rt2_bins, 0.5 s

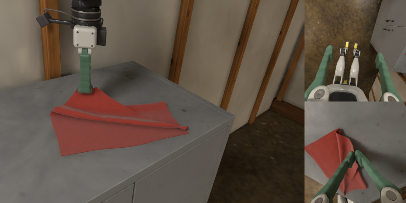R 503 -657 961, 1 0 -100, -57 -82 0, 2. L 433 -22 1164, 0 0 -100, 0 -100 0, 124. Camera 841 -125 1294, -65 -58 -50, -71 69 12

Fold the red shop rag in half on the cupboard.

0 169 169 155 128 128 91 255 128 128 128 128 128 128 0
